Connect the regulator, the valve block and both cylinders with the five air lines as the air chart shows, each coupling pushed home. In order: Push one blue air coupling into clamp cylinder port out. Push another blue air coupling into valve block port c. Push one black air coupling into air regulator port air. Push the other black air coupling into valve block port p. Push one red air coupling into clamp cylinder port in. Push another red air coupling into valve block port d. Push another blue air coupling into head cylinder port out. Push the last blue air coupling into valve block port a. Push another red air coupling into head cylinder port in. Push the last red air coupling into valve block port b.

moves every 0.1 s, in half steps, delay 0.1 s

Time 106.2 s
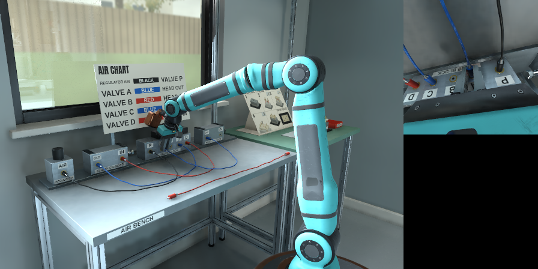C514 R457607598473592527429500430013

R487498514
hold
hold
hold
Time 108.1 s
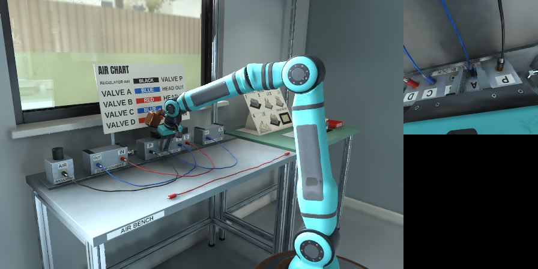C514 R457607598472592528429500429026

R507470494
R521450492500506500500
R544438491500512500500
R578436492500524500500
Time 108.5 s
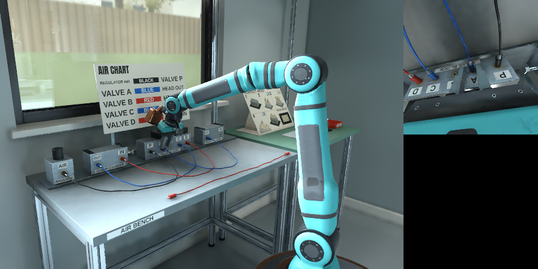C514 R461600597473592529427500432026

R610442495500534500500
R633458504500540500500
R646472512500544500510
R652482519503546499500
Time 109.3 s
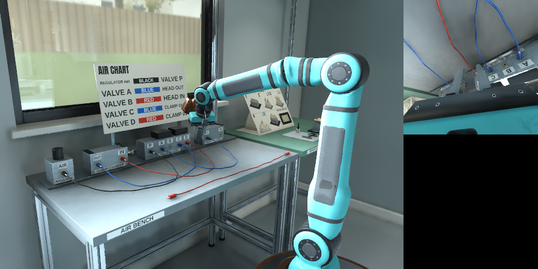C514 R503592601488592538404499471036

R657498528501546498500
R657500528501546498500
R657500528501546498500
R655502527501546498500
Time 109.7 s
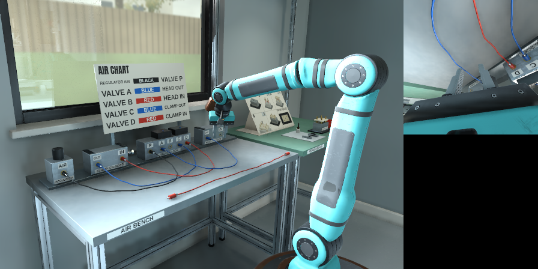C514 R528593605497592540400499496036

R654502529501548498500
R655504527501548498500
R655504527501548498500
R655504527501546498500
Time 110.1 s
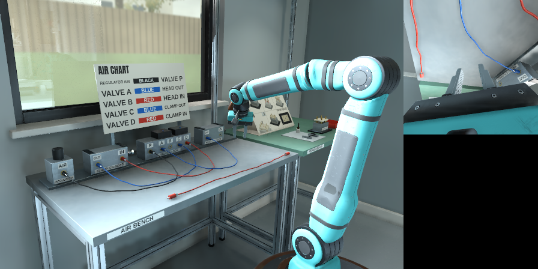C514 R552593610508592539402499522036

R657506528502546496500
R656508530502546496500
R655510527502546496500
R651514525501546498500
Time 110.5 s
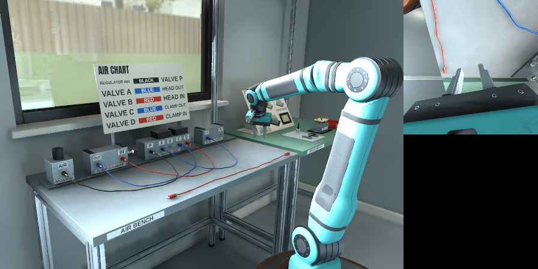C514 R580595615519592536412499548036

R646520523501546498500
R628532519501542498500
R607542516499536497500
R583544511499528497500
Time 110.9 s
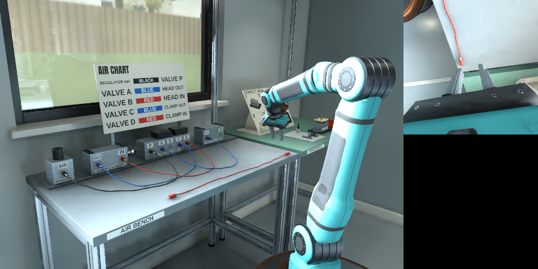C514 R598599618525592531424499565036

R563542511501520498500
R544534509501512498500
R527524508
R515514505
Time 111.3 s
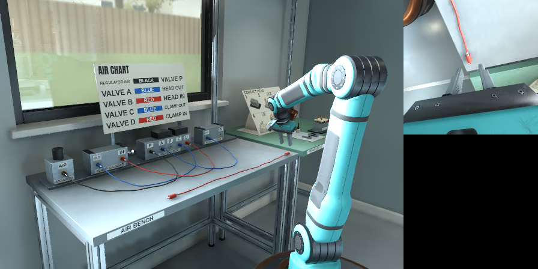C514 R606606620529592528430500572036

R505506502501502498500
hold
hold
hold
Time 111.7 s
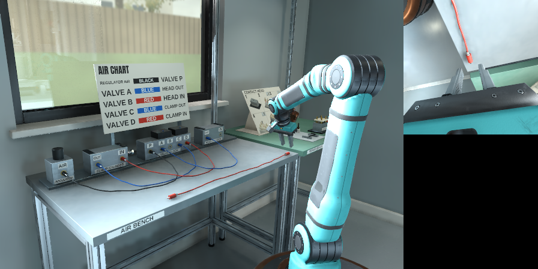C514 R607607621529591528431500572036

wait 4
R499500497
hold
hold
R501498498
hold
hold
R503514499500500500483
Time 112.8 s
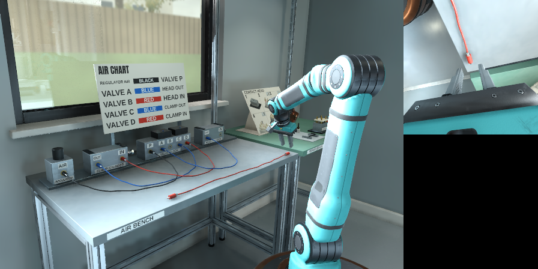C514 R607607620529591528431500572036

R506532501
R506546501
R506548501
R503542499
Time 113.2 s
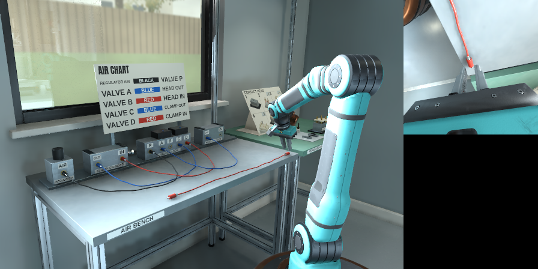C514 R607613621530591528431500572019

R503532499
R501520498
R501512498
hold
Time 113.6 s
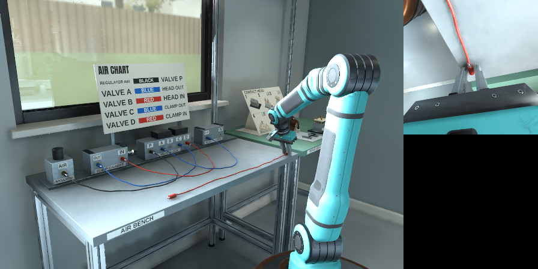C514 R608618621530591528431500572019

hold
hold
R501498498500498500481
hold
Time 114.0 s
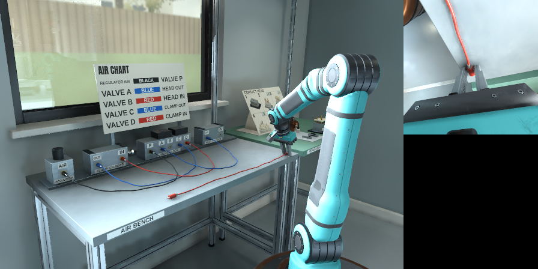C514 R608618621530591528431500572017

hold
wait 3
R501484498
R498468499
R492446503500494500500
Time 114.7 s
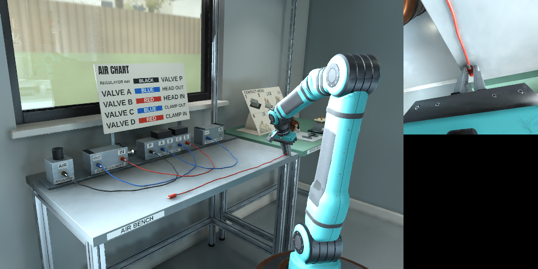C514 R608617621529591528430500571012

R483432508500488500500
R468424518500474500500
R453422527502464501500
R439432533500456500500
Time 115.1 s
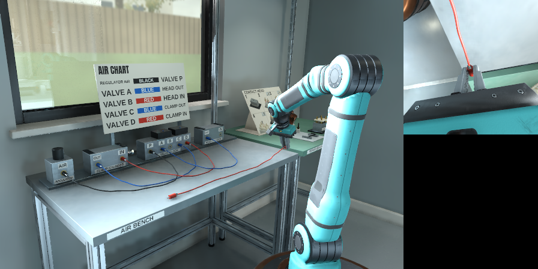C514 R603605624526591531422500563012

R432444539502452501500
R425458543500450500500
R422470546501450503500
R419476547501450503500
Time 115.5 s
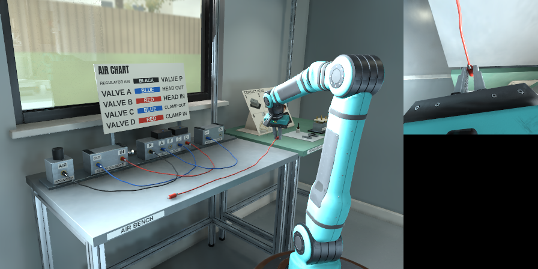C514 R593598630518591537410501543012

R419484547501450503500
R417486548502450501500
R416492549500450500500
R413492550500450500500
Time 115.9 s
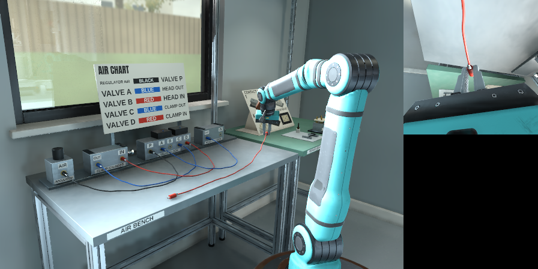C514 R578595638506591540401501513012

R413496550499450502500
R413498550501450503500
R414500549501450503500
R414500549501450503500
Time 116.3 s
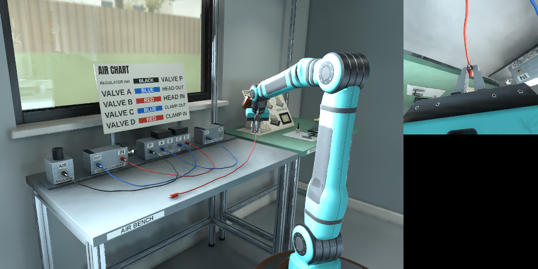C514 R566595646496591540401501489012

R414504549501450503500
R414506549501450503500
R417510548500450500500
R420516545500450500500
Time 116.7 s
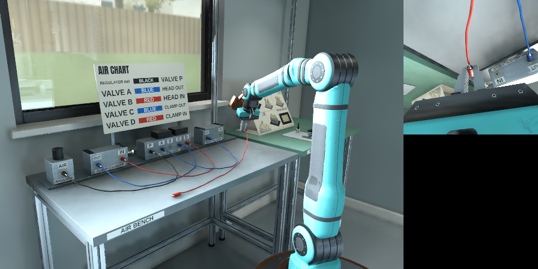C514 R550596655484591537409500459012

R426522541500452500500
R438532535501456503500
R447538529501462503500
R456540524501470503500
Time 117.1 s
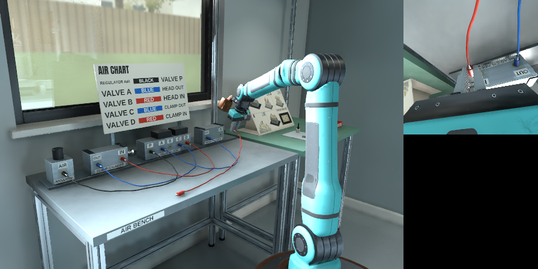C514 R540600661476591532421501439012

R463536523500478500500
R471526520500486500500
R478516514
R487506509
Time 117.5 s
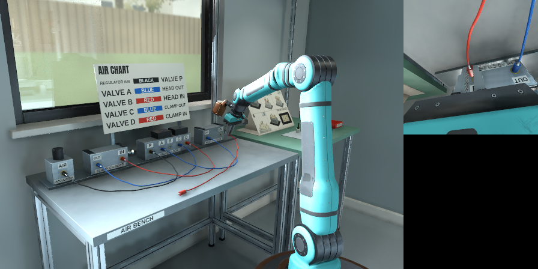C514 R534607665472591529429500430012

R494502504
R497500501
hold
hold
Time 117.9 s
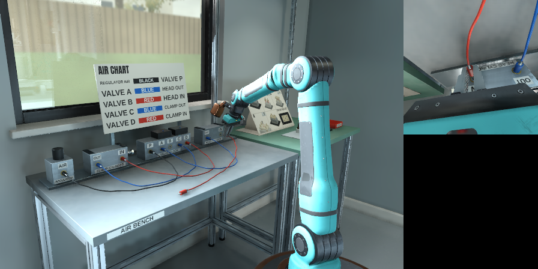C514 R533607666471591529429500429012

R495498502
R490498508
R488498512
R488498512
R489496510
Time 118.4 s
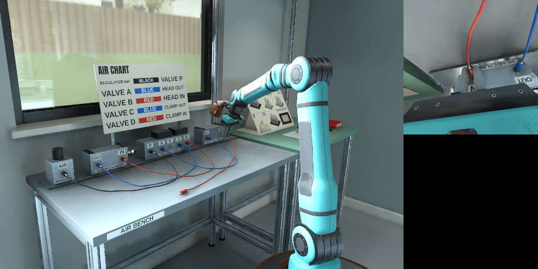C514 R532608668471591529429500429012

R490496508
R489496510
R489496510
R486496511
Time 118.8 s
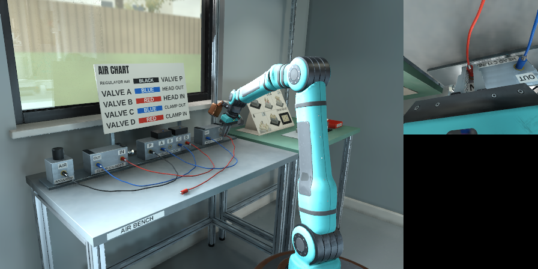C514 R530607669472592528429500429012

R485496513
R485498513
R485498513
hold
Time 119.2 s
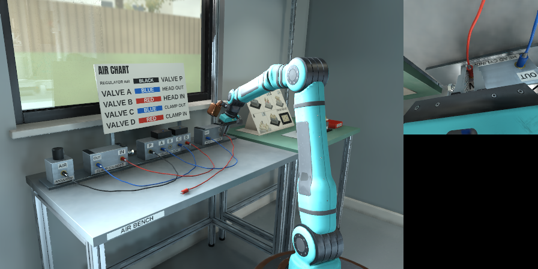C514 R529607670472592528429500429012

hold
R497498501
R502498495
hold
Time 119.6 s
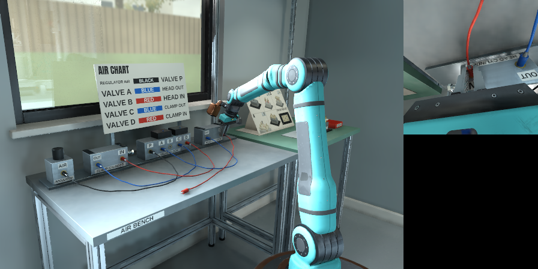C514 R529607670472592528429500429012

R502498495
hold
hold
R502496495500500500513
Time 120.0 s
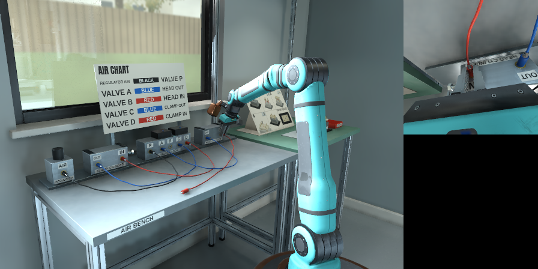C514 R529607670471591529429500429012

hold
hold
hold
hold
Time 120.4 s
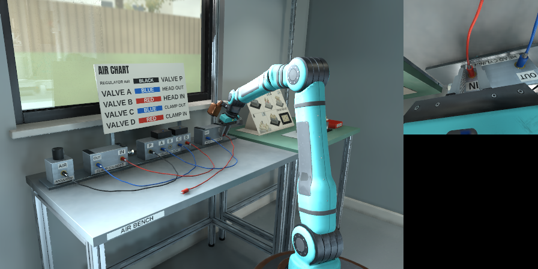C514 R529607670471591529429500429025

hold
R502484496
R503470493
R506452478500496500500
R508440459500490500500
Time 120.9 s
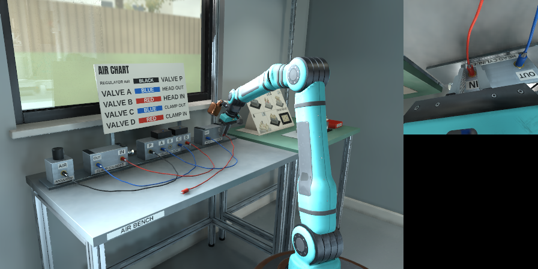C514 R530605669471591529429500429025

R506438428500478500500
R502442400500468500500
R491456375500462500500
R480470361500458500510
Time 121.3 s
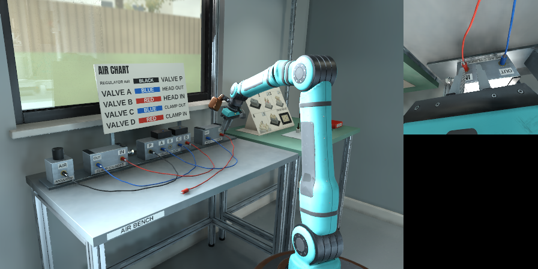C514 R530596658468591525438500421025

R471482357500458500500
R465488354498456499500
R464494354498456499500
R461496355497456501500
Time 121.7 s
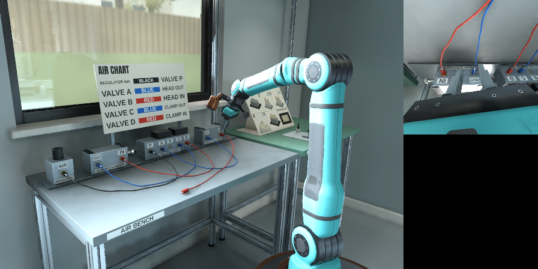C514 R525593633463591517461501408035

R461496355497456501500
R461498355499458502500
R459498354497458501500
R458500356500458500500
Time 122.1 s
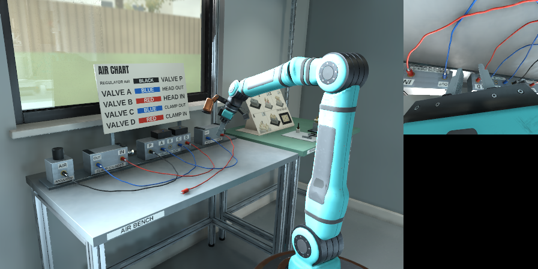C514 R519593613460591508481501402035

R458500356498456499500
R458500356498456499500
R458500356497456501500
R458502356497458501500
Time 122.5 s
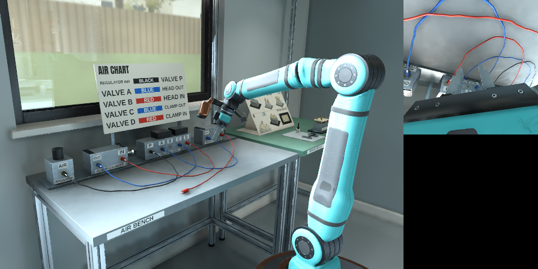C514 R512593587460592498508501400035

R458502356497458501500
R460502356497456501500
R459504358497456501500
R459504358499456502500
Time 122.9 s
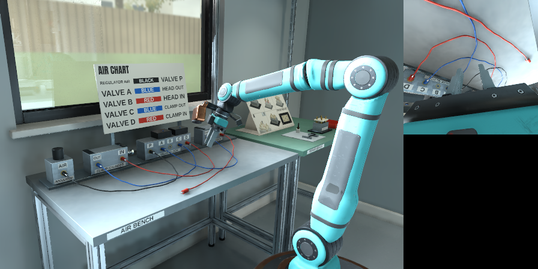C514 R506593567461592489528501404035

R459506358499458502500
R458506356498458499500
R460508356498456499500
R459510358497456501500
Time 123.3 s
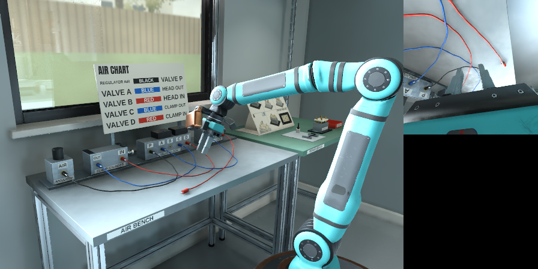C514 R498595542466592480553501415035

R462516362497458501500
R464520367497458501500
R468530382497462501500
R475540401497468501500
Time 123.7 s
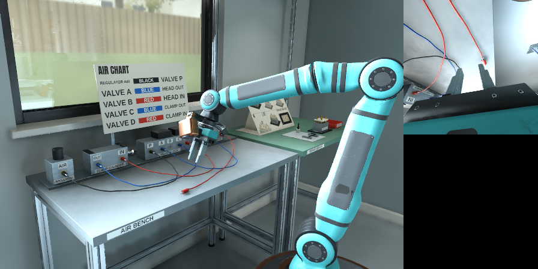C514 R493598523471592473569501427035

R480542423497476501500
R485540442498482499500
R487532461498488499500
R491524476
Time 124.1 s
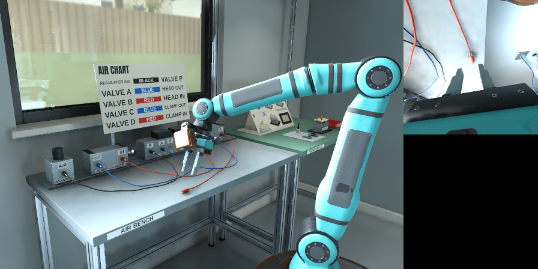C514 R490604511475592469578500437035

R495514487
hold
hold
hold
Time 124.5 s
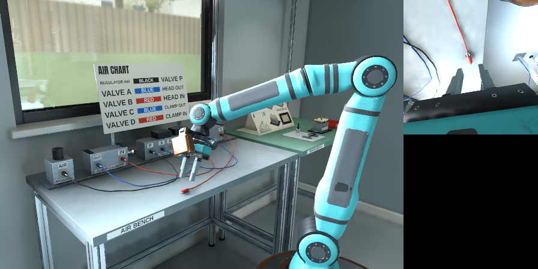C514 R488607508476591468579500439035

R501498498
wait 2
R499516497500504500483
R495532496500506500500
R494546495500506500500
